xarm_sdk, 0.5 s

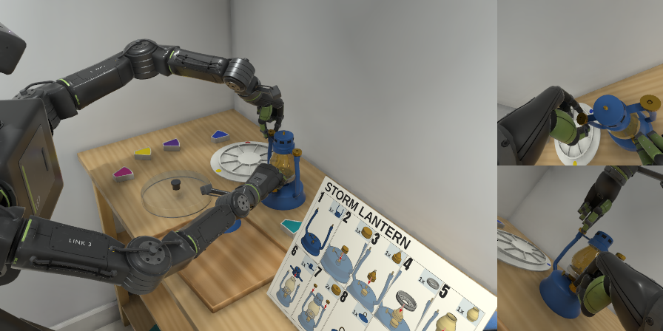R 617 220 68, 42 56 -72, 43 57 70, 0, tips 21 44 81, 17 48 124, 6 44 74, -10 40 66, -22 38 60. L 623 315 183, 0 0 -100, -72 -69 0, 14, tips 16 -27 123, 15 -67 125, 7 -44 70, -10 -42 61, -22 -41 55. Base. Camera 482 -962 870, 5 85 -53, 100 -7 -2
right.set_servo_cartesian([616.6, 219.7, 68.5, 135.7, -0.2, 143.2])
right.set_gripper_position(0)
right.move_thumb(21.1, 43.7, 80.6)
right.move_index(17.1, 47.6, 124.4)
right.move_middle(5.8, 43.9, 74.3)
right.move_ring(-10.2, 40.3, 66.2)
right.move_little(-22.1, 38.4, 59.8)
left.set_servo_cartesian([623.4, 315.2, 183.1, 179.9, -0.1, -46.2])
left.set_gripper_position(120)
left.move_thumb(15.6, -27.0, 123.5)
left.move_index(14.9, -67.0, 124.8)
left.move_middle(6.7, -44.3, 70.2)
left.move_ring(-9.9, -42.1, 61.4)
left.move_little(-21.7, -40.7, 55.5)
base.move(0.0, 0.0, 0.0)

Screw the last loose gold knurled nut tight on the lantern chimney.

right.set_servo_cartesian([618.2, 215.9, 51.6, 137.1, 0.0, 142.6])
right.move_thumb(21.1, 43.9, 80.6)
right.move_index(21.2, 31.9, 117.4)
right.move_middle(5.8, 43.9, 74.2)
right.move_ring(-10.3, 39.5, 66.5)
right.move_little(-21.8, 39.1, 60.3)
left.set_servo_cartesian([624.3, 314.9, 181.8, 179.9, -0.1, -46.2])
left.set_gripper_position(0)
left.move_thumb(12.5, -43.0, 120.3)
left.move_index(18.9, -49.8, 121.2)
left.move_middle(6.6, -44.3, 69.9)
left.move_ring(-10.0, -42.1, 60.8)
left.move_little(-21.4, -40.8, 55.6)
base.move(0.0, -0.1, 0.0)
